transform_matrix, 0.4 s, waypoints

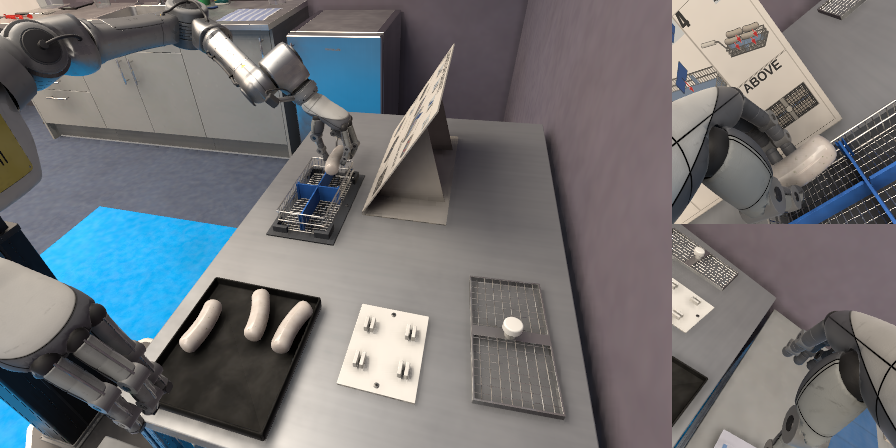R 585 -219 258, 0 0 -100, 100 0 0, 104, tips 9 -10 133, 25 112 135, 7 113 135, -11 113 131. L 593 459 100, 0 0 -100, -100 1 0, 28, tips 15 -29 134, 26 -73 136, 7 -73 135, -11 -47 60. Base. Camera 873 -338 583, -27 73 -63, 95 29 -7
right matrix: 0.000 1.000 -0.002 0.585 1.000 0.000 -0.001 -0.219 -0.001 -0.002 -1.000 0.258; gripper: 0.104; thumb: 0.009 -0.010 0.133; index: 0.025 0.112 0.135; middle: 0.007 0.113 0.135; ring: -0.011 0.113 0.131
left matrix: -0.010 -1.000 0.002 0.593 -1.000 0.010 -0.001 0.459 0.001 -0.002 -1.000 0.100; gripper: 0.028; thumb: 0.015 -0.029 0.134; index: 0.026 -0.073 0.136; middle: 0.007 -0.073 0.135; ring: -0.011 -0.047 0.060
base: 0.000 0.000 0.000

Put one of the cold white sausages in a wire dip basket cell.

right matrix: 0.000 1.000 -0.001 0.585 1.000 0.000 0.000 -0.219 0.000 -0.001 -1.000 0.258
left matrix: -0.010 -1.000 0.002 0.591 -1.000 0.010 -0.001 0.460 0.001 -0.002 -1.000 0.093; gripper: 0.013; thumb: 0.016 -0.040 0.132; index: 0.025 -0.068 0.134; middle: 0.007 -0.068 0.133
